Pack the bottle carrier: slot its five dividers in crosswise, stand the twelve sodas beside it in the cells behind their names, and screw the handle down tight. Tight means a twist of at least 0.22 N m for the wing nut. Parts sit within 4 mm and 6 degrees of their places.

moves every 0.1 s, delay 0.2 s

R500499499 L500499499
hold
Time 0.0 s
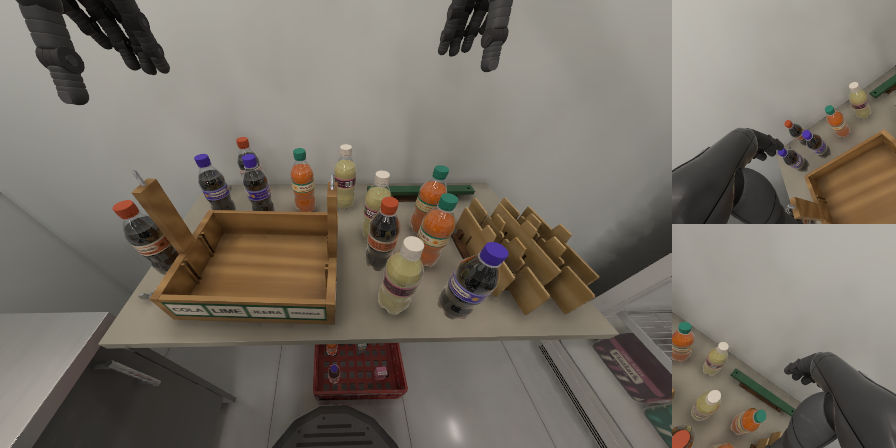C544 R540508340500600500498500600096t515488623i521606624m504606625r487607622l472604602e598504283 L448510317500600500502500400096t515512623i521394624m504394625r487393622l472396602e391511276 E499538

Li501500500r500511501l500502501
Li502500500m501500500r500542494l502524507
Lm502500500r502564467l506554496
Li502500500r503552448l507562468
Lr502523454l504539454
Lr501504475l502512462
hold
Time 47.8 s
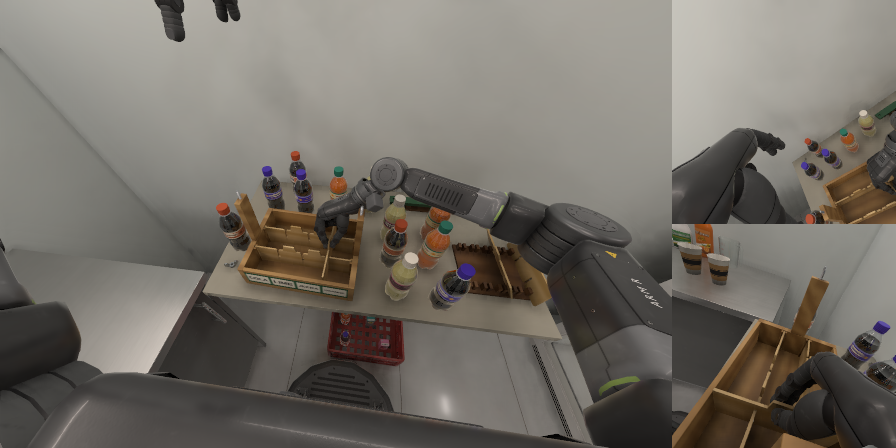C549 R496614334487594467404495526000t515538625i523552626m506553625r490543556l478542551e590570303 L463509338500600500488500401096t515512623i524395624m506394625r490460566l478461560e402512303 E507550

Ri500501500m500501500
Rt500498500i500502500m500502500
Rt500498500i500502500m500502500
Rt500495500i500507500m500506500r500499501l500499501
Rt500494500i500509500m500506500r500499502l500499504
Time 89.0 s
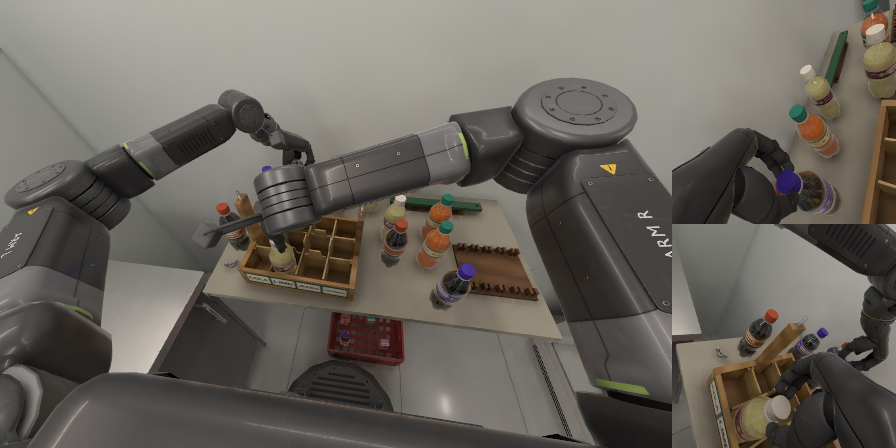C549 R468594322498600500451499587035t515522624i524572625m506572625r490541561l478540555e560532310 L475598384500600500423500436019t515470624i524435625m506436625r490457556l478458551e402558313 E507550

Rl500500502
Rr500500501l500500501
hold
Rt500504500i500495500m500496500 Lt502482495i498511497
R500500498500500499500
Ri500495500m500496500
R500500499500500499500t500503500i500495500m500496500
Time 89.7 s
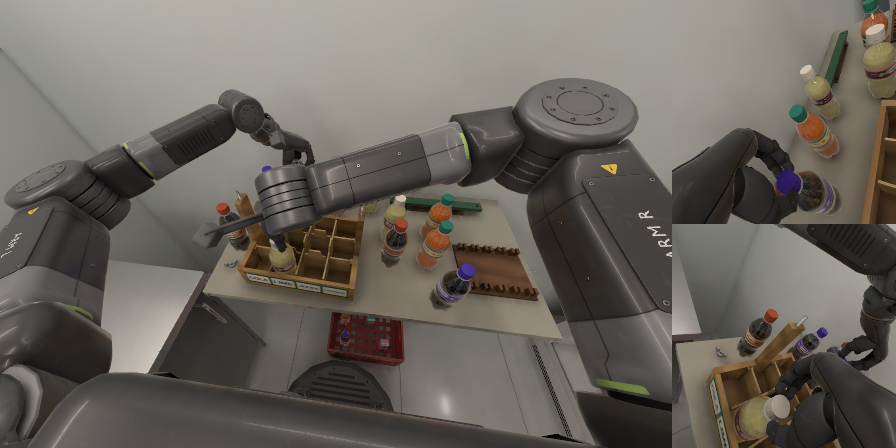C549 R469594323498600500451499587030t515524624i524569625m506570625r490540566l478539559e560532310 L475598384500600500423500436019t515470624i524435625m506436625r490457556l478458551e402558313 E507550

Rt500503500i500495500m500496500
Rt500504500i500495500m500496500
Rt500499500i500499500m500496500
Rm500495500
Rt500508498i499495498m500498499
Rt501516496i498491498m500496498r500500497l501500497
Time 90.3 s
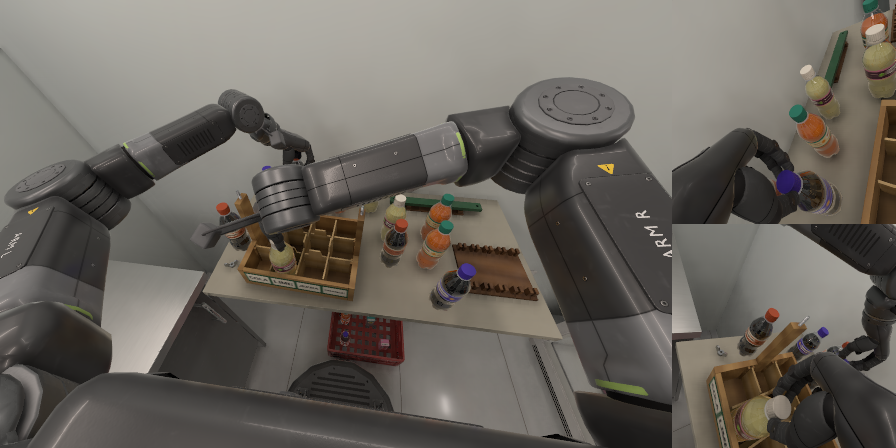C549 R468595323500600500451500587023t515526625i524564626m506563625r490540566l478539559e559531311 L475598384500600500423500436019t515470624i523435625m506436625r490457556l478458551e402558313 E507550

R501498499t501517496
R501496499m499495498
R501495499t501514496i499492497r500500497l501500498
Rt502515496i499491497m500493497l500500498
R501497499t502516495i499490496r500500497l500500498
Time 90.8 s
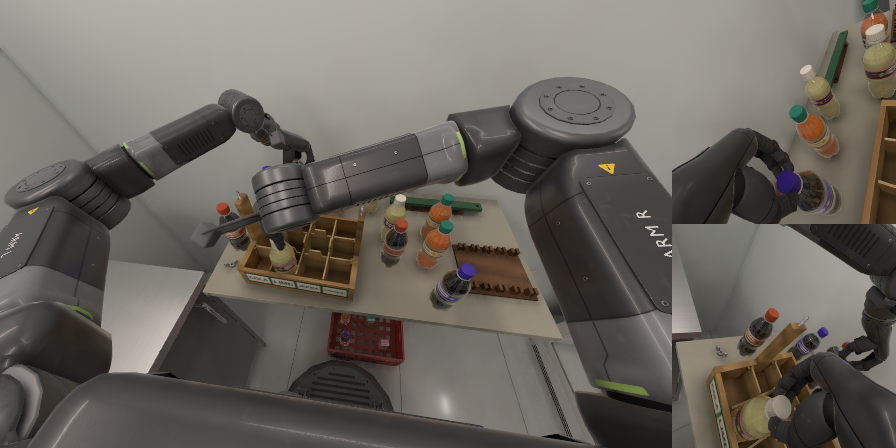C549 R468594323500600500451500587020t515528624i524563626m506563625r491540563l479539557e559531310 L475598384500600500423500436019t515470624i523435625m506436625r490457556l478458551e402558313 E507550

Rt502518494i498489496m500492496r499500497l500500498
Rt503520494m499491496l500501498
Rr500501497l500501498
Rr500501498l500501498
hold
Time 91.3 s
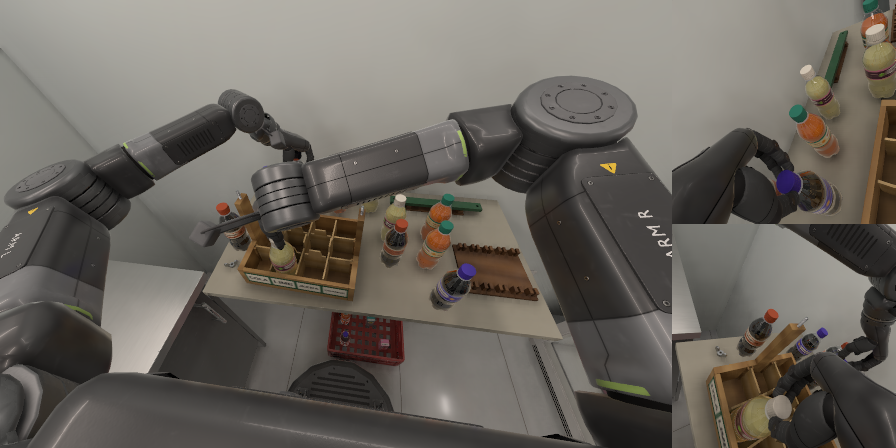C549 R468594323500600500451500587019t515528624i524563625m506563625r490540559l479540553e559531310 L475598383500600500423500436019t515470624i523435625m506436625r490457556l478458551e402558313 E507550

hold
Rr500502499l500501499
hold
R503499500500500501500
R504501501499500502500t502515496i499492498m500494498
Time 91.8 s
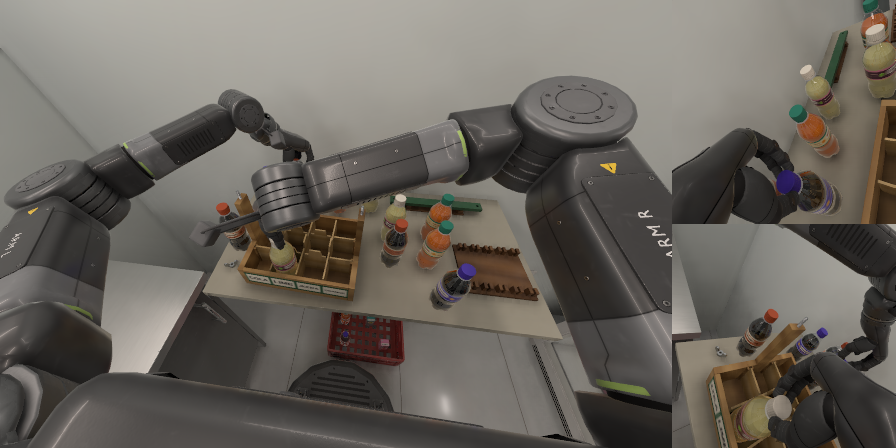C549 R468594323500600500451500587019t515528624i524563625m506563625r490542556l478541551e559531310 L475598383500600500423500436019t515470624i523435625m506436625r490457556l478458551e402558313 E507550

R504502501t501505499i500497499m500498499
R502502500t500499500i500501500m500501500r500499500
Rt500499500m500501500
Rt500498500i499502500m500502500
Rt500498500i500502500m500503500
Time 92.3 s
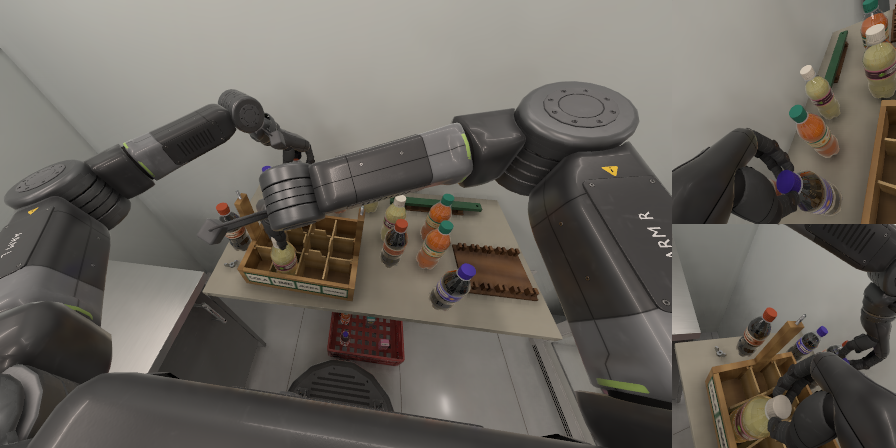C549 R469595323498600499451500587022t515527624i525564626m506564625r490542556l478542551e561532311 L475598383500600500423500436019t515470624i523435625m506436625r490457556l478458551e402558313 E507550

Rt500495500i500507500m500506500r500500502l500499501
Rt500495500m500506500r500499504l501498503
Rt500497500r499501505l501498505
Rr500499506
R501493498t500501500 L501491498
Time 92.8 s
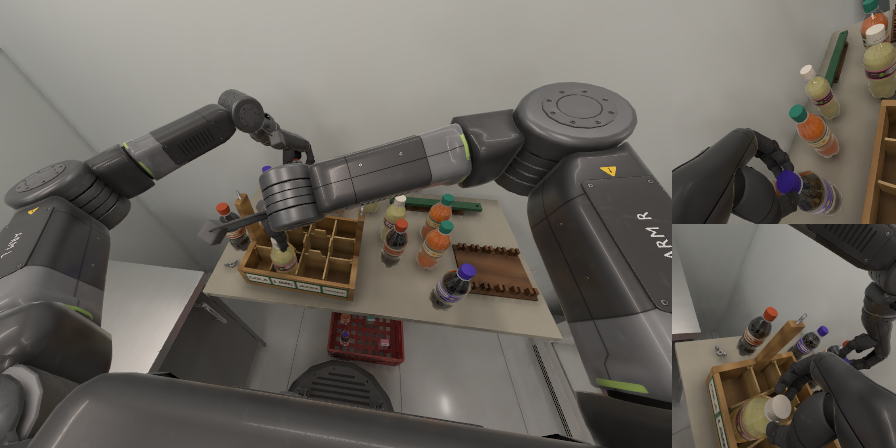C549 R469595323498600499451500587034t515522624i524571626m506570625r491541559l478540553e561533311 L475598384500600500423500436019t515470624i523435625m506436625r490457556l478458551e402558313 E507550

R501482499r500498503l500500502 L500476497
R507473501r500500502 L499459494501499500500
R517470503r500500502l500500502e517483494 L496448487501498500500e492477497
R529471504l500500502e528484492 L491448475500497500500e484477490
R538472505e537485489 L485452463500497500500e475480482
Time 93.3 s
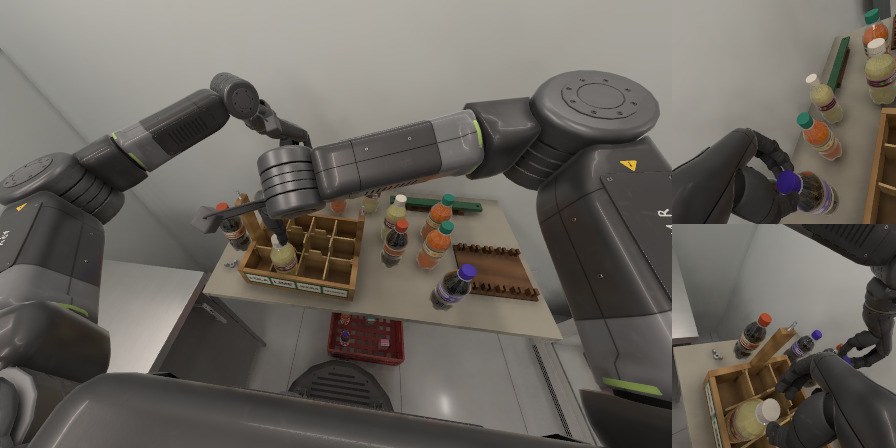C550 R471588324498600499451500587034t515522624i524571626m506571625r490540565l479539557e562530309 L474588382500600500424500435020t515470624i523435625m506436625r490457556l478458551e401555313 E507550

R546474507500500499500 L480463453500497500500e468487474
R550477511l500500501 L478475448500497500500e467492470
R552482512 L478486445e466497466
R554489509500500499500 L478495443499498500500e468499463
R555494507 L481498448499498500500
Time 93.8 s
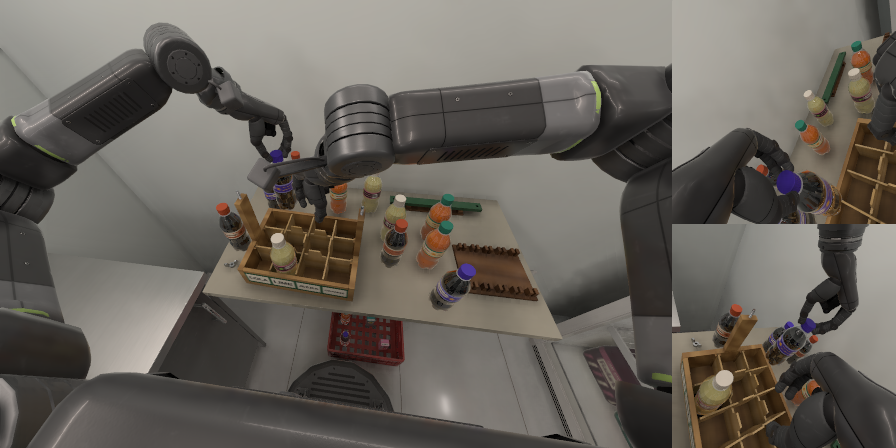C549 R489576328498600500451500587034t515522624i524571626m506571625r490540566l478539559e582523304 L466571365500600501427501432020t515470624i523435625m506436625r490457556l478458551e388546303 E507550

R554502507 L485501458499498500500
R552509509 L491501473
R550516512
R548522512500500499500e534517476 L500500497
R545524508
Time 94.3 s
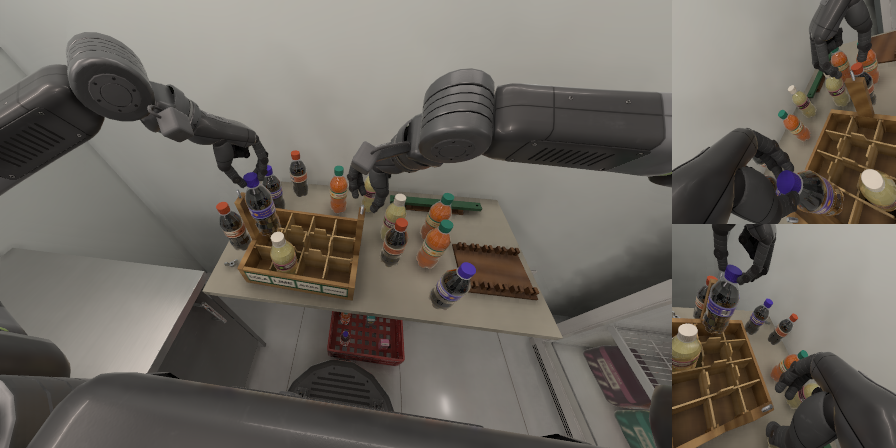C549 R518576334499600500451500587034t515522624i524571626m506571625r490540566l478539560e605528293 L457570342500600501429501429020t515470624i523435625m506436625r490457556l478458551e376546288 E507550

R539524503 L501498499
R531521499
R520514497
R509506498501500500500
hold
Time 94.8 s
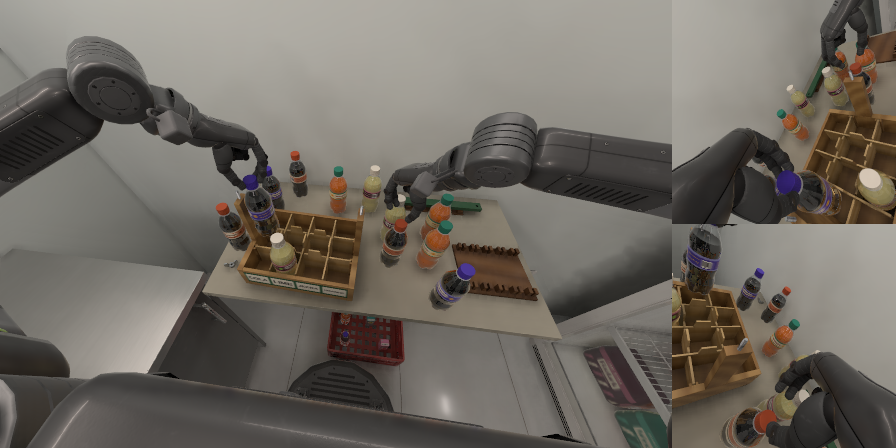C549 R536588336500600500451500587034t515522624i524571626m506571625r490540566l478539560e619537281 L457571342500600500429501429020t515470624i523435625m506436625r490457556l478458551e375546287 E507550

R500499499
hold
hold
hold
hold
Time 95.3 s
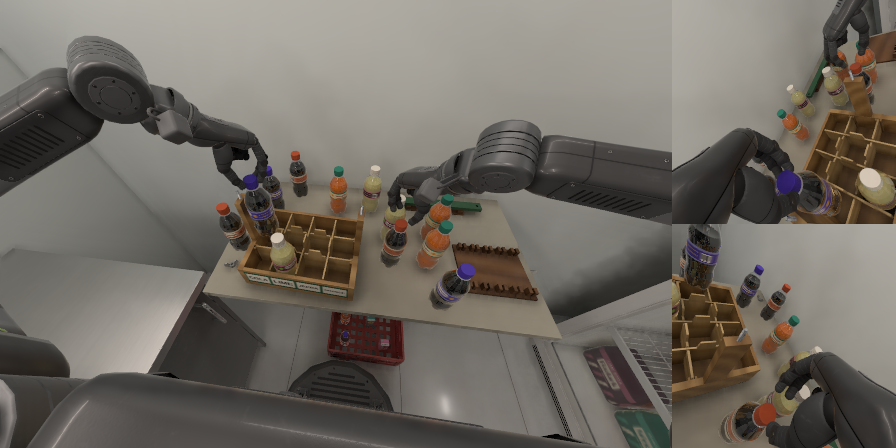C549 R538589336500600500450500587034t515522624i524571626m506571625r490540566l478539560e621539279 L457571342500600500429501429020t515470624i523435625m506436625r490457556l478458551e375546287 E507550

L502498498t501482494i498512496m500507498
hold
hold
hold
hold
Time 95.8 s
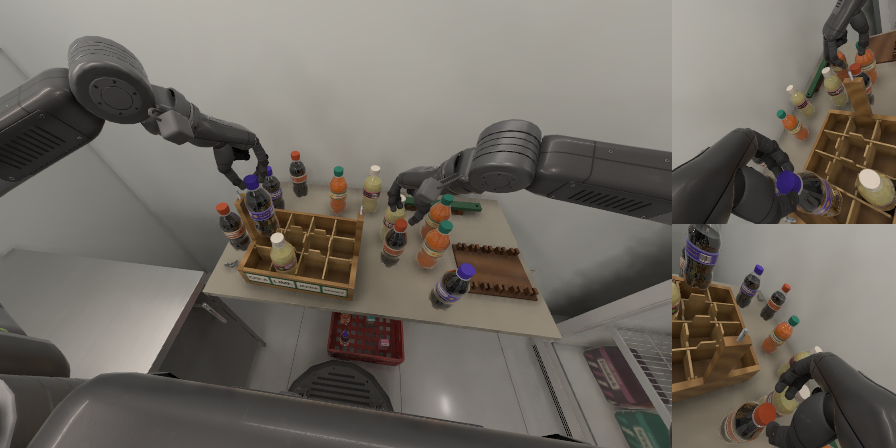C549 R538589336500600500451500587034t515522624i524571626m506571625r490540566l478539560e621539279 L457571342500600500429501429020t514470624i523435625m506435625r490457556l478458551e375546287 E507550

L500498498
L498503499501500501500
L496508499502500501500
L497516498502500501500
L498521497
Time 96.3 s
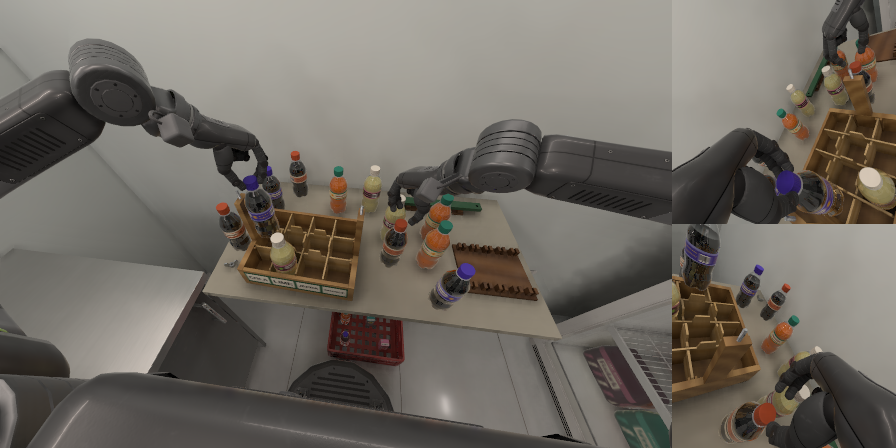C549 R538589336500600500450500587034t515522624i524571626m506571625r490540566l478539560e621539279 L456572342500600501429501430020t514470624i523435625m506435625r490457556l478458551e375547287 E507550

L501525497
R501500499 L501526498
R501507498 L502528498
R501515497t500503500i499496500m501498500 L502527498
R501519497t500502500i499498500m501500500 L502524499
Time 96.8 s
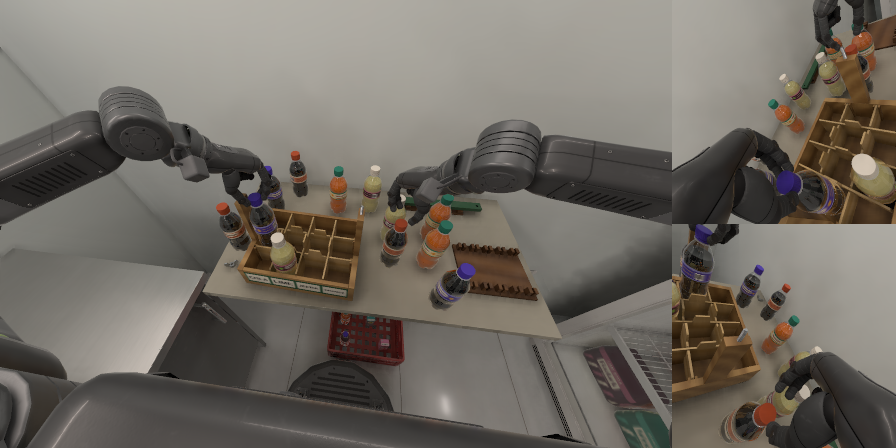C549 R538589337500600500450500587034t515522624i524571626m506571625r490540566l478539560e621539279 L456584342499600502429501429020t514470624i523435625m506435625r490457556l478458551e373550284 E507550

R501519497t501508499i499496499m500497499r500501499l501500499 L501519499t502486496i499508498m500506498
R501513498t500504500i500495500m500496500r499500500l501500500 L501511499t501495499i500503499m500502499
R501507498t500504500 L501504499t500501500i500499500m500499500
Rt500498500i500496500m500497501r500500501 L501500499t500501500i500499500m500499500
Rt500498500i500501500m500496501 Lt500502500i499498500m500498500
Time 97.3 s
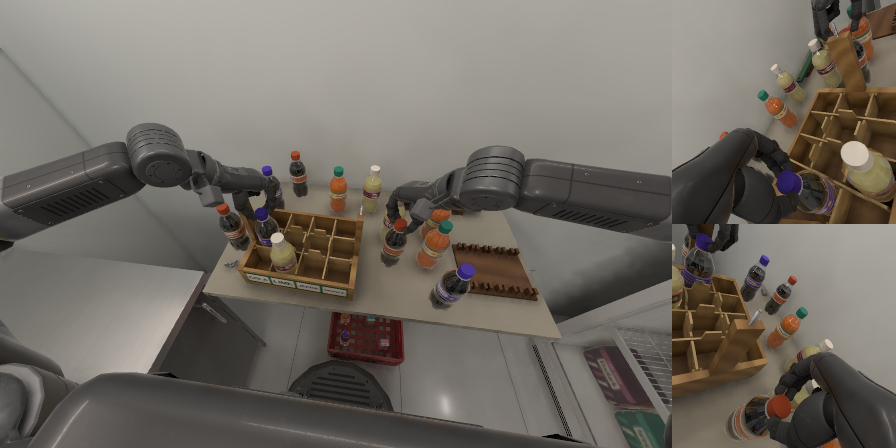C549 R538597336500600500450500587024t515527624i523566625m506568625r490540565l479539559e621543280 L456595342499600502429501429021t515471624i523435625m506435625r490457556l478458551e373553283 E507550

Rm500495500 Lt500502500i500498500m500498500
Rm500495500 Lt500506500i500495500m500495500r500501501l500501501
Rt500507499i500495499m500498499r500500499 Lt500505500i500495500r500501502
Rt501512497i499493498m500497498r500500497l500500497 Li500497500r500502506l501502505
Rt501511498 Lt501497500i501504500m500504500r500502509l501502508
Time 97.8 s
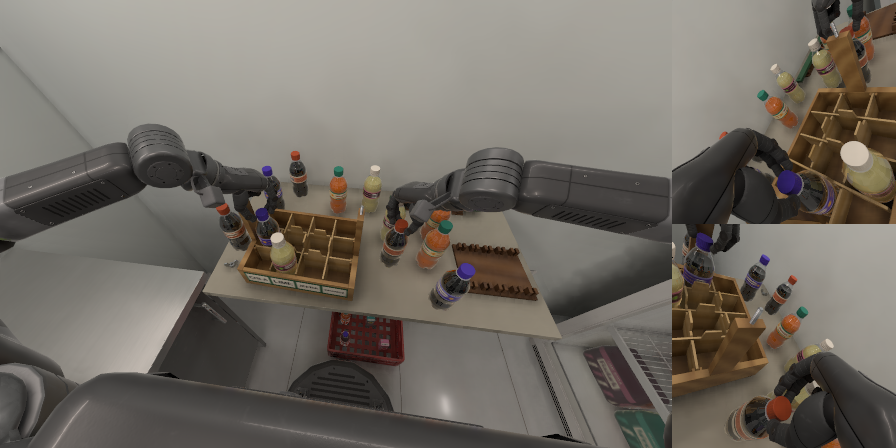C549 R538598336500600500451500587025t515525624i524567626m506563626r490540566l479539560e622543280 L456595342499600503429501430030t514475624i523430626m506430626r490457556l478459551e373553283 E507550

Rt500510498i499495499m499494498r500500497 L501499499499500500500t501493499i500503499m500504499
Rt500512498i499494499m499493498r500500497l501501497 L502500499498500499500t501497500i500502500m500502500
Rt501513496i499493498m500493497 Lt500496500i500505500m500505500
Rt501514496i499492498m500492497r500500497 Li500503500r500500501
Rr500500497l500500498 L501499500t500496500i500505500m500505500
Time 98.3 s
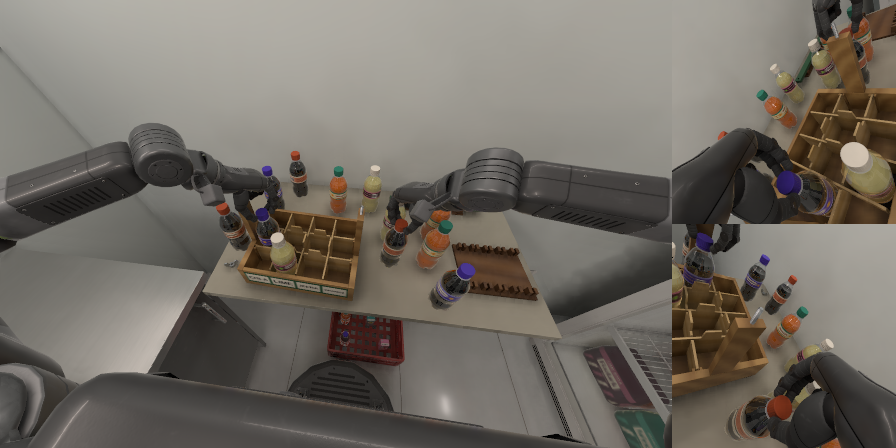C549 R538598336500600500451500587021t515528624i523564625m506564625r490540562l479540556e622543280 L457595342500600501429500429026t515473624i523431625m506432625r490460565l479461559e373553283 E507550

Rl500500498 Lt500501500i500505500m500500499
Rr500501497l500500498
Lt500495499i500501500m500504499
Lt501486496i499503498m500507498r500500497l500500498
Rr499501499l500501499 Ll501500497
Lt501485496i499505498m499507498r500500497
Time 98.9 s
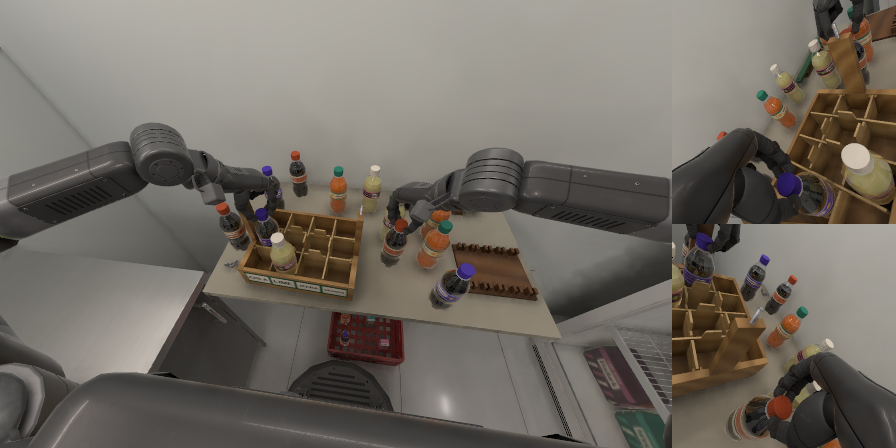C549 R538598336500600500451500587020t515528624i523563625m506563625r491541557l479540552e621543280 L457595342500600501429501429022t515473625i524436626m507436625r490460566l479461559e373554284 E507550

Li499506498m499508497r500500497l501499497
Rm500493498r500502499l500501499 L500497499r500500497
L500496500t501486496r500500497l500500498
L500495500t501485496r500500497l500500498
L501496499t501483495i499507498m500509496l500500498
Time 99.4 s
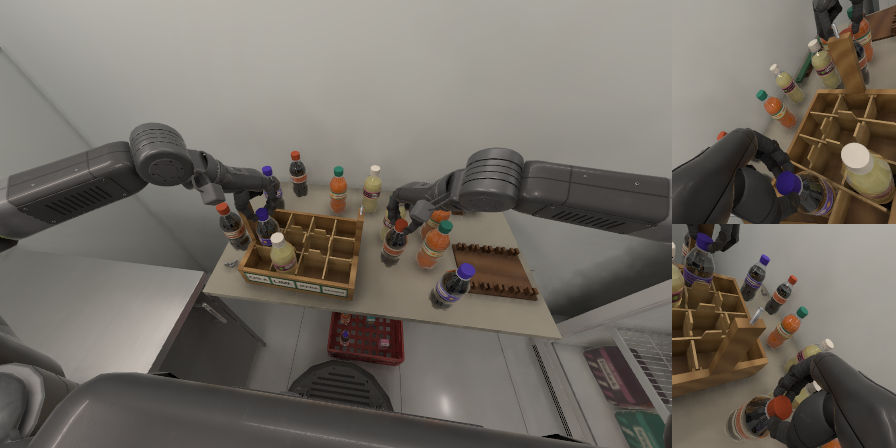C549 R538598336500600500451500587020t515528624i523563625m506563625r490543556l478542551e622543280 L457595342500600501429500430020t515471624i524436625m506436625r490460561l479460555e373554283 E507550

Lt501481495i499508498m500510496r500499497l500499498
Lt501480494i499509498l500499498
hold
L500499499m500511496r499499499l500499499
L499499499i498509497
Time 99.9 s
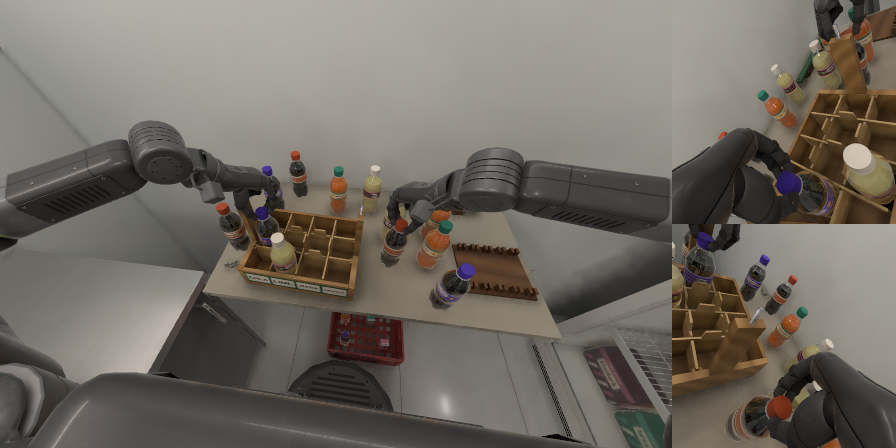C549 R538598336500600500451500587020t515528624i523563625m506563626r490543556l478542551e622543280 L457594342500600501429500429019t515471624i524436625m506436625r490459557l479459552e373553283 E507550

L499500499t501490498i499505499m500506498r500499500
L500500498501500500500t501500500i501500500m499500500r501501500l500501500
L501500498t500501500i500499500m499499500
Lt500501500i500498500m500498500
L500500499t500501500i499497500m500498500
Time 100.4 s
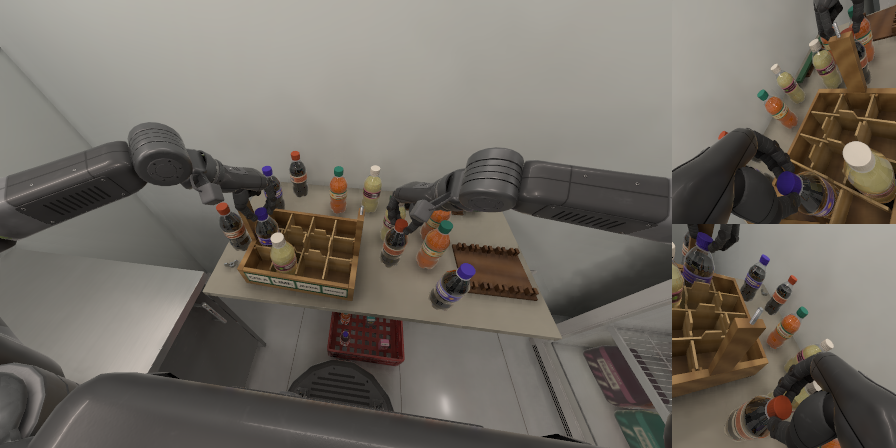C549 R538598336500600500451500587020t515528624i523563625m506563626r490543556l478542551e622543280 L456595342500600501429501430022t516473625i524436626m506436626r491459557l478459551e373554283 E507550

Lt500502500i500497500m500497500
Lt500506500i500494500m500494500r500501502l501501502
Lr499499505l501501505
Lr499500505
Rt500513497m500493497 Lt500501500r500501504
L500499500t500499500r500501503l500500502
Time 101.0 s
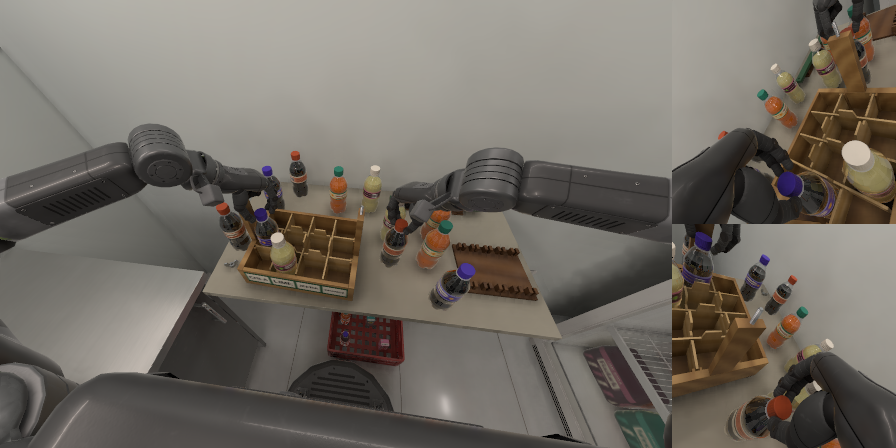C549 R538598336500600500451500587020t515528624i523563625m506563626r490543556l478542551e622543280 L456595342500600501429501430033t515478625i524429626m506429626r491460559l479461553e373554283 E507550

Ll500500502
Lr500500502
Lr500500502l500500502
hold
R501497498 L501497499r500499501
R499486495 L502488499
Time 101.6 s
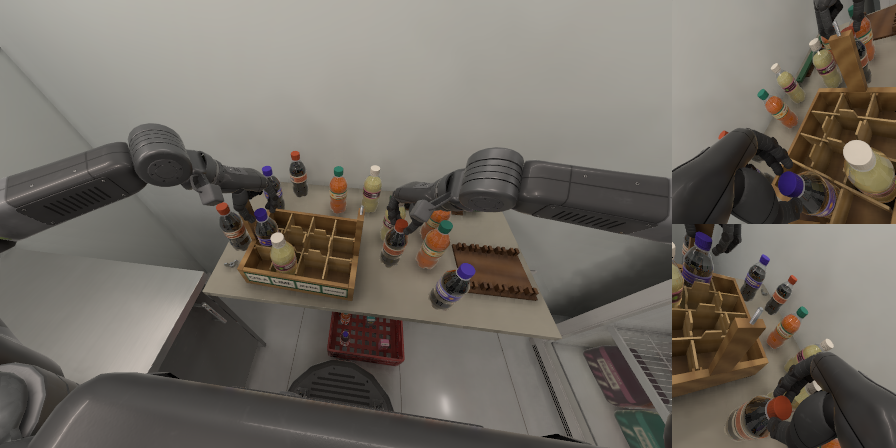C549 R538598336500600500451500587021t515527624i523563625m506563625r490543556l478542551e622543280 L456595343500600501429501430035t515478625i524428626m506428626r490461565l479461558e373554283 E507550

R496474490e499484498 L504478501
R488465481t501517495i499493498 L510476507
R479462472t502519495i499492498m499492497 L517480514
R470462467t502520494i499491497m499491496 L525484524500501500500e522495534
R463464466i499490497 L532487532e529493540
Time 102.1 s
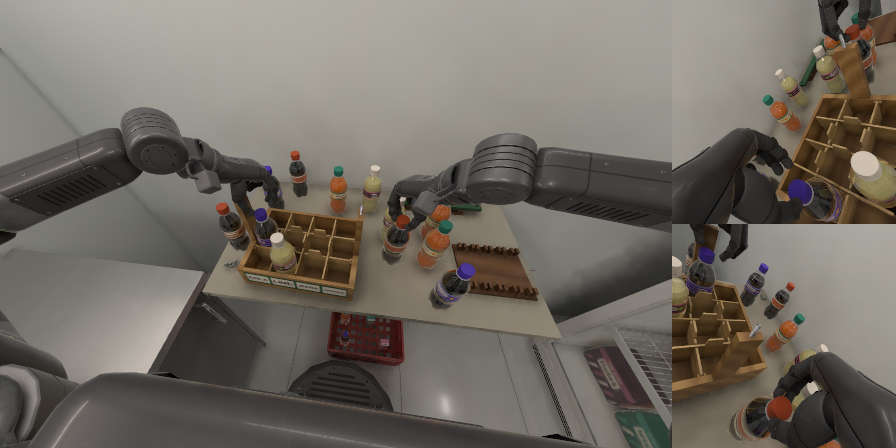C549 R537591333500600500451499587021t514527624i523563625m506563625r490543556l478542551e621538279 L457590343500600502429501429035t515478625i524428626m506428626r490460566l479461559e374552285 E507550

R457468469499500499500m500490496 L537490536500502500500e535496542
R451472475t503519494 L538493537500502500500e538499540
R445479485 L539498537500502500500e539500536
R440486495 L540501538500502500500
R440491504 L540504538501503500500
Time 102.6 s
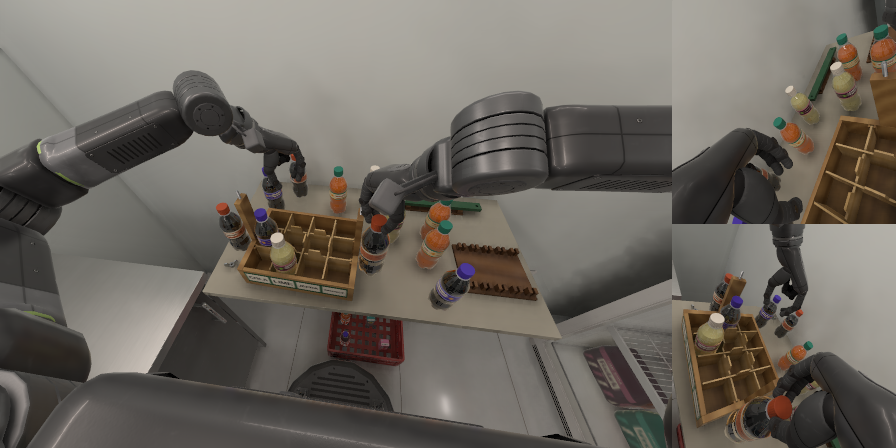C549 R516574317501600500451500587019t514528624i524562625m506563625r490543556l478542551e608524289 L473583360500600500427500431035t515478625i524428626m506428626r490460566l479461559e389551305 E507550

R447496510e447492522 L538508537501502500500
R458498511e458495515 L536511534501502500500
R470498509e470497509 L534511530501502500500
R484498504 L530509525
R495498500 L524507519501501500500
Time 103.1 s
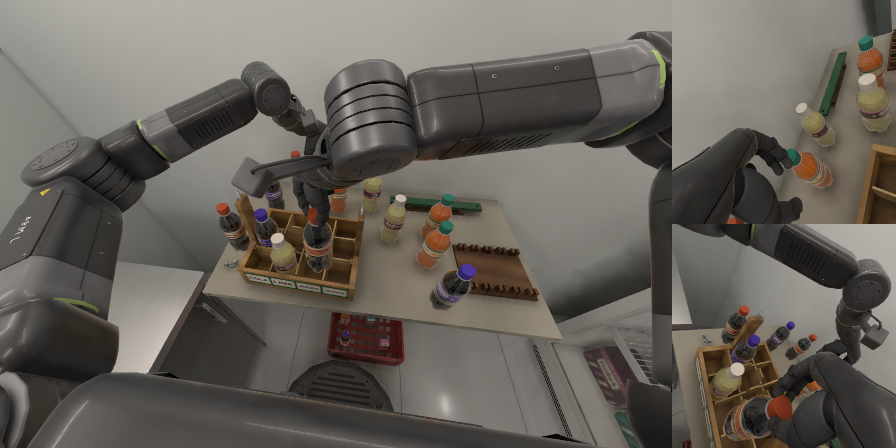C550 R489570319501600499451501587019t515528624i524562625m506563626r490543556l478542551e581517301 L493586379500600499425499434035t515478625i524428626m506428626r490460566l479461559e411552319 E507550

L514503511
L506500503
hold
hold
hold
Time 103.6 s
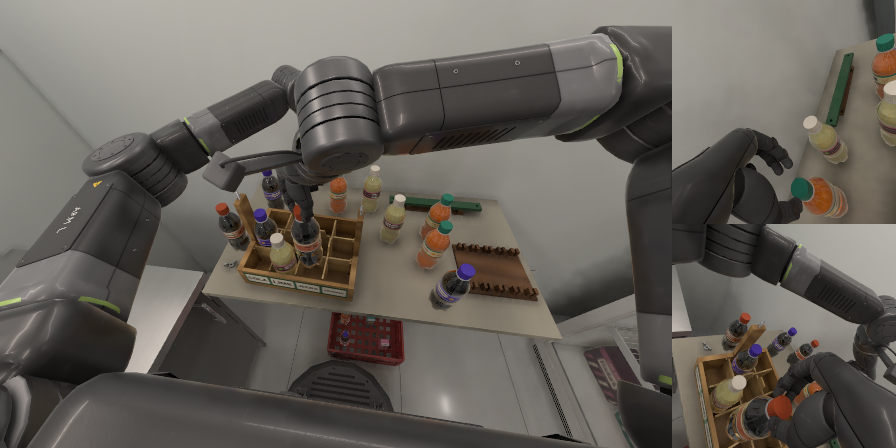C550 R484570320501600500451501587019t515528624i524562625m506563626r490543556l478542551e576516303 L502589387500600500423499436035t515478625i524428626m506428626r490460566l479461559e423553323 E507550

hold
hold
hold
hold
hold
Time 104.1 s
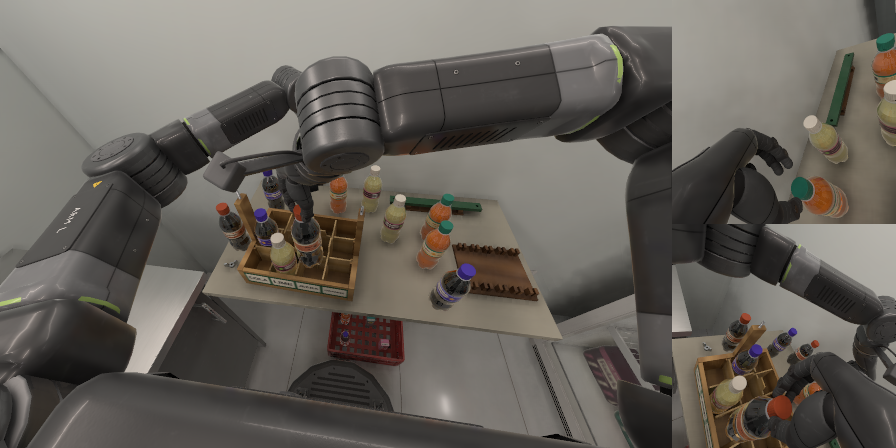C549 R484570320501600500451501587019t515528624i525562625m506563626r490543556l478542551e576516303 L502589387500600500423500436035t515478625i524428626m506428626r490460566l479461559e423553323 E507550

hold
R502504498500499501500t503519494i497490496
R503510497501499502500
R503518497501500502500
R502522498
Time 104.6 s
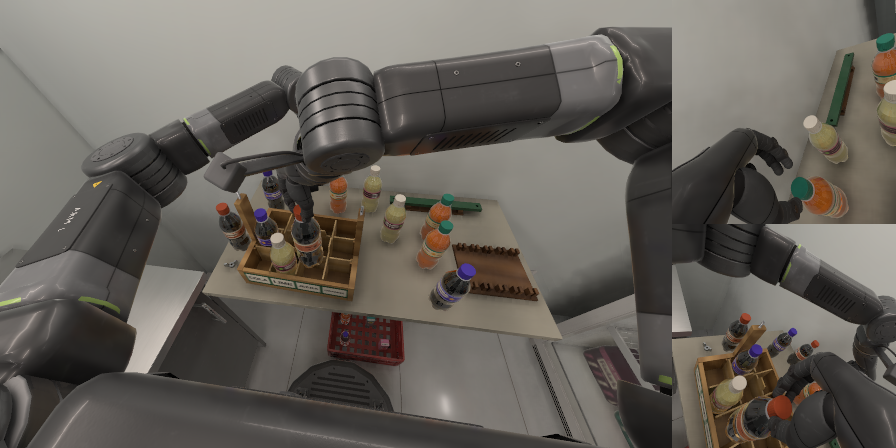C549 R485570320500600500450500587019t515528624i524562625m506563626r490543556l478542551e577517303 L502589387500600500423500436035t515478625i524428626m506428626r490460566l479461559e423553323 E507550

R502525498
R502527498 L500500499
R502528498 L500506499
R500528499e497515506 L500513499t500496500i500504500m500504500
R499525500e496514505 L501517499t500496499i500502499m500502499
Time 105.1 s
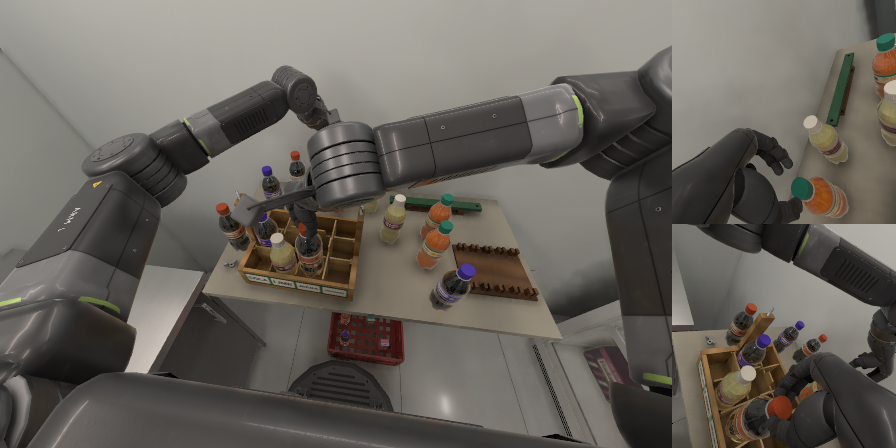C549 R485582320499600500450499587020t516528624i523563625m506563625r490543556l478542551e577524305 L502590387500600500423500436035t515478625i524428626m506428626r490460566l479461559e423553323 E507550

R499521500t501515496i499492498m500493497e497512504 L501516498t500490498i499505499m500505498r500500498l500500499
R500513499t500505499i500497499m500498499e499510503 L502511498t500496500i500505500m500505500r500500501l500500501
R501505498t500499500i500501500m500501500e500503501 L502505498t500502501i500503501r500500501
Rt500499500i500501500m500501500 Li500498501m500503501
Rt500498500i499502500m500502500 Lt500503500i500497500m500505500
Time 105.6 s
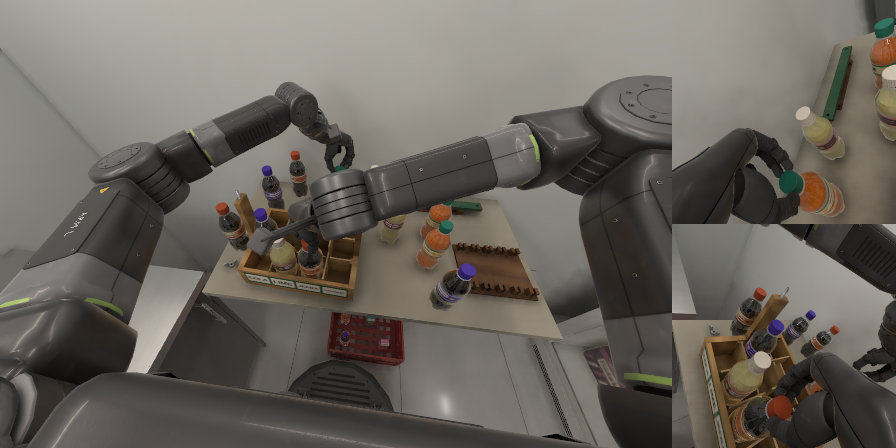C550 R485594320498600500450499587020t516528624i524563625m506564626r490543556l478542551e576531308 L502597387500600500423500436023t515471624i523433625m506433624r490460565l478461559e423556323 E507550

Rt500498500i499502500m500502500 Lm500505500
Rt500494500i500506500m500507500r500499501l500499501 Lt500497499i500503499m500501499
Rt500496500i500506500r500499502 Lt501490498i500506499m500502498r500500499l501500499
Rm500504500r500498506l501498505 Lt501487498i499507499m500502498r500500497l501500497
Ri500502500r500499504l500499504 Lt500490498m500504498
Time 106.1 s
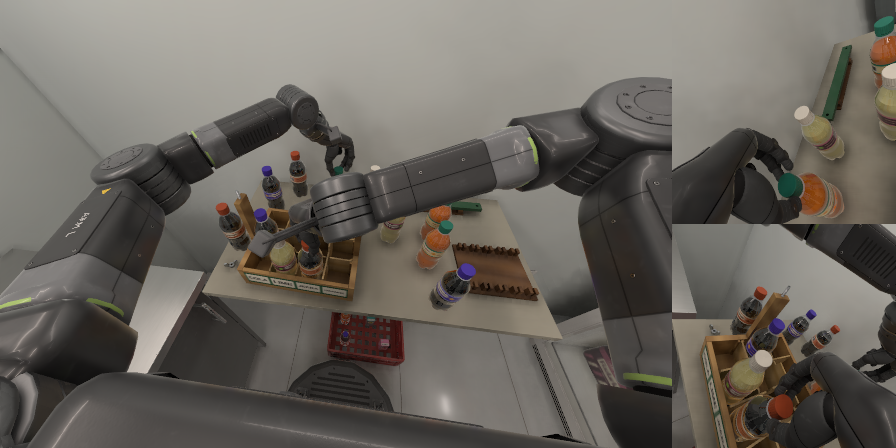C549 R485595320498600501450499587028t516524624i523567625m506568626r490543556l478542551e576531308 L503598387500600500423500436026t515476625i524431626m506438626r490460566l478461560e423557323 E507550

R500497499r500499507l501499506 Lt500490498i499505499m500506498r500500497l501500497
R501486499r500499505 Lt500489497i499506498m500508497r500500497l501500497
R503474499l501499504 Lt501487497
R513469501l500500502 Li499507498r500500497l500500498
R525470504r500500501l500500501 Lr499500497l500500498
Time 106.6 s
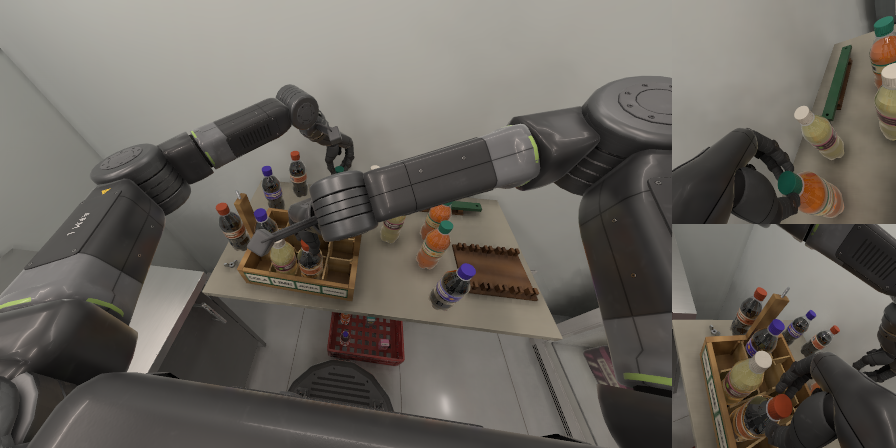C549 R485593320499600501450499587035t515522624i523572625m506572626r490541564l479540558e576530307 L502598387500600500423500436021t515472624i523436625m506437625r491460562l480461556e423557323 E507550

R539474509 Lt501486496l500500498
R549478513499500500500e548494476 L502496498r500499497l500499498
R552484520 L501486497500497500500
R550490525 L501473493500494500500
R549498529 L500462483500490500500t501486496m499508497r499499499l500499499e491478498
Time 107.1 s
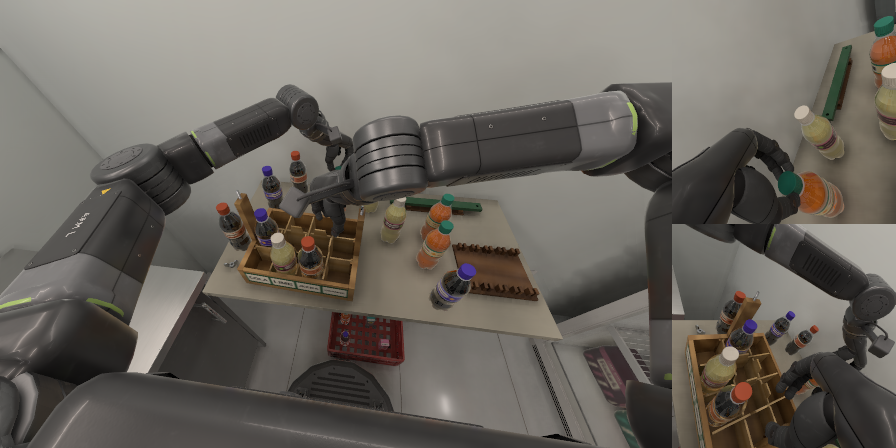C549 R499580324499600500450499587035t515522624i523572625m506572626r490540566l479539559e592524300 L503598387500600500423500436020t515472624i523436625m507438625r490460558l479460553e423557323 E507550

R547504529500500499500 L501458471500486500500t501484495i499508498m499509497r499499499e489473497
R546510531 L501459461500484500500t501482494i499509497
R545514534 L500464455500483500500t501481494m500510496r500498499l500499499
R541517536 L501471451500482500500i499510497
R535517535 L502476448500482500500
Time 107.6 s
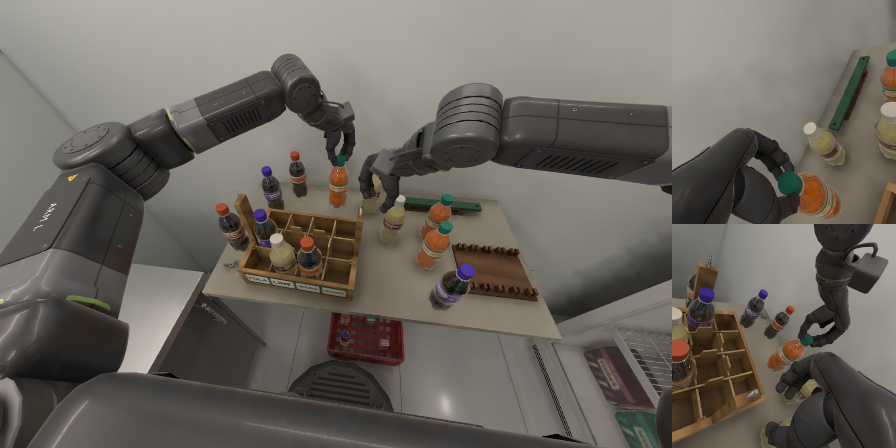C550 R523580338499600500450500587035t515522624i523572625m506572626r490540566l479539559e610530288 L503581377500600500437500423020t515472624i524436625m506438625r490458557l478459551e418547322 E507550

R527515529e504509498 L502482446499483501500e500481498
R521511522 L500487446499483501500e504481499
R511506511 L500493447499483501500e508485501
L499496450499484500500e512488502
R499499499 L499499459499487500500e512490502
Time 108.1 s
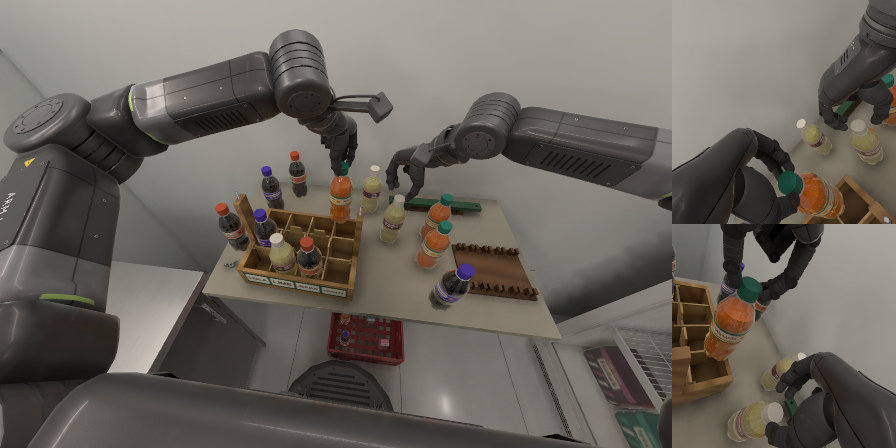C549 R540588354499600499450500587035t515522624i523572625m506572626r490540566l479539559e615537285 L503571352500600501463501407019t515471624i524436625m506438625r490457556l478458551e416538320 E507550

L499500470499490500500e511492502
L500501484499495501500
hold
hold
L499498499
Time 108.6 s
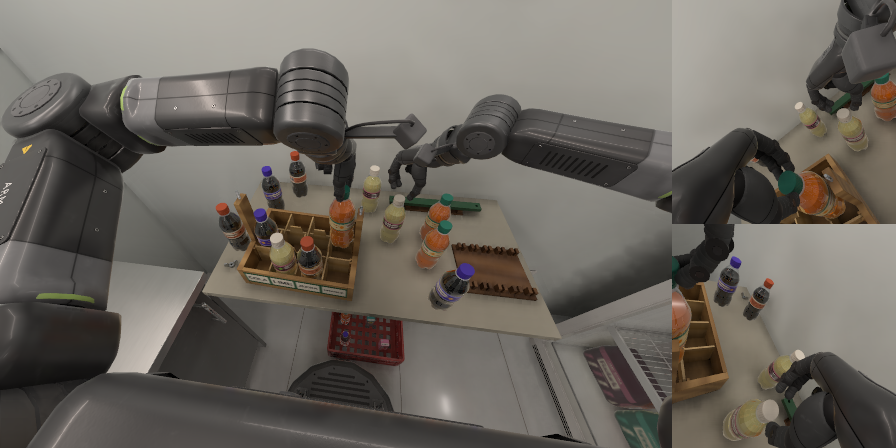C549 R541589356499600500450500587035t515522624i523572625m506572626r490540566l479539559e615537286 L503571335500600501482501402019t515471624i524436625m506438625r490457556l478458551e420533321 E507550

L499498498
hold
hold
R498498499 L499498498
hold
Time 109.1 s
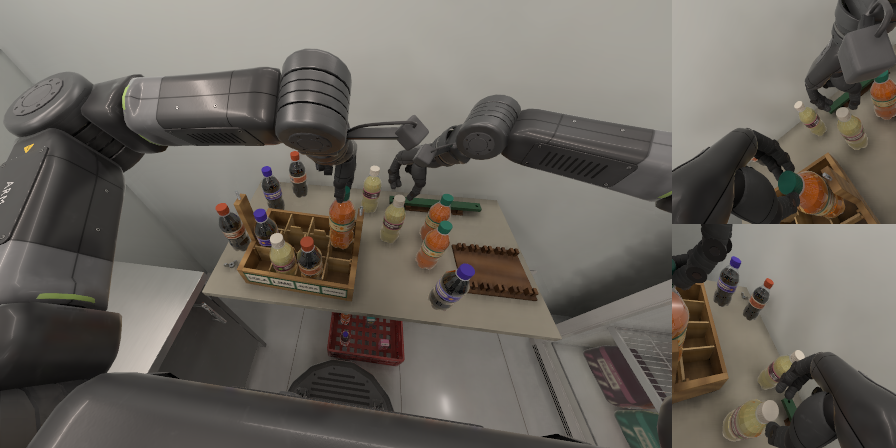C549 R541589356499600500450500587035t515522624i523572625m506572626r490540566l479539559e615537286 L503571335500600500482500402019t515471624i524436625m506438625r490457556l478458551e420533321 E507550

hold
hold
hold
L500509497501500500500
L500520495
